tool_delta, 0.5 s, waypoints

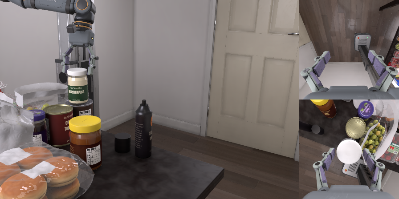R -248 244 1101, -8 94 -33, -97 0 24, 83. L 251 -106 1621, 0 100 0, -56 0 -83, 106. Camera 472, 1 30 95, 100 -2 0

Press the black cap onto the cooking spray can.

R504499481500500500506 L500500500
